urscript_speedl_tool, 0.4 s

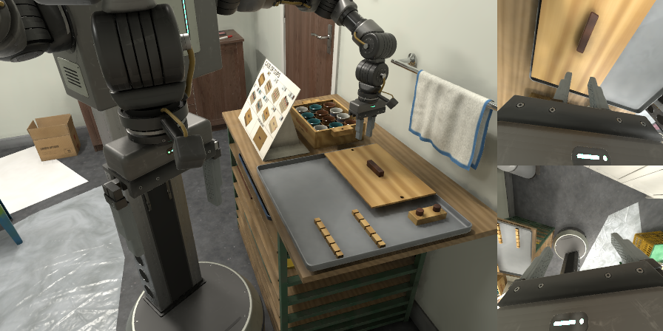R -108 287 347, 0 100 0, -70 0 -72, 110. L 348 574 1077, -2 100 -2, -91 -2 -41, 31. Base. Camera 718, -3 53 85, 100 7 0

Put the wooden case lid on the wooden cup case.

speedl(in_tool([0.000, 0.000, 0.000, 0.00, 0.00, 0.00]), a=5) # right
rq_move(0) # right
speedl(in_tool([0.101, 0.001, 0.001, 0.03, -0.02, 0.25]), a=5) # left
rq_move(175) # left
set_base([0.000, 0.000, 0.000])
